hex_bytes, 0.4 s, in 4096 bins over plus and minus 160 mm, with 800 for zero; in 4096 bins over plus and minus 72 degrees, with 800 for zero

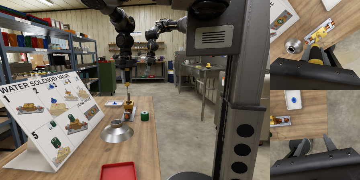R 82 132 1087, -24 97 -1, -6 0 100, 55. L -48 132 773, 1 100 -1, 82 -1 58, 29. Camera 336, -1 23 97, 100 3 0

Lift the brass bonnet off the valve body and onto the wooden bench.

8AD6858758117D279CA687E77EE66E800800800FF6
